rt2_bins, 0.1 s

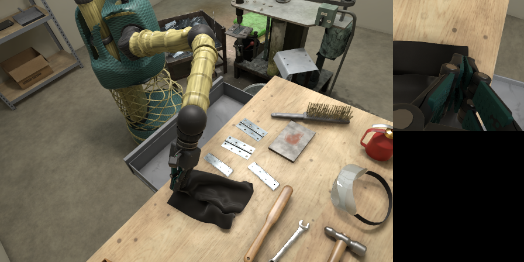R 334 -1105 957, -33 -38 -87, -71 70 -4, 2. Camera 469 -1481 1673, -7 63 -77, 99 -4 -13

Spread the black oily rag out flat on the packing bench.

0 131 125 127 128 128 128 244
